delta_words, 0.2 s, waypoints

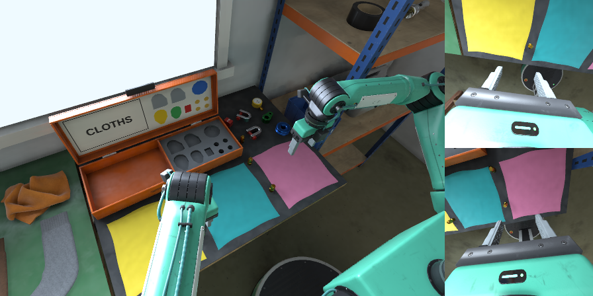R 291 611 474, 0 100 0, 88 0 47, 72. L -36 629 210, 0 100 0, 88 0 47, 72. Base. Camera 842, 5 80 60, 100 -6 0

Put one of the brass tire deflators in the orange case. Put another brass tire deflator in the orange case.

R left 10 down 40 near 10 tipaway 0 close 9 L down 30 away 10 tipaway 0 close 9 B500500500
